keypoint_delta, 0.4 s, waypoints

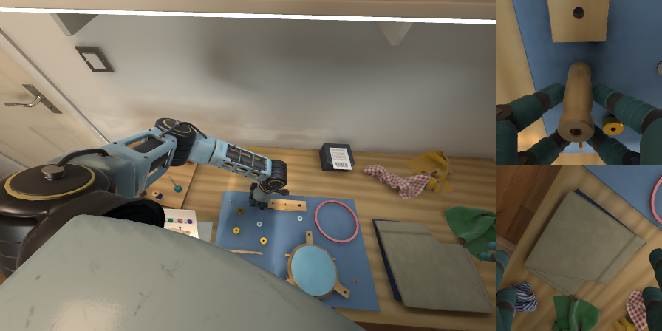R 541 429 5, 0 100 1, -52 -1 85, 112, tips 19 -66 131, 19 66 131, -19 66 131, -19 -66 131. L 27 710 292, -26 97 3, -10 0 -99, 19, tips 18 17 131, 19 -18 131, -19 -7 131, -19 7 131. Base. Head 29 57. Camera 761, 0 84 54, 100 0 0

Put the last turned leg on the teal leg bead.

R500500500500500500500500500i500500500r500500500 L500486500503500517499500484t500495498i500508498m500506497r500495497 B500500500 E500499
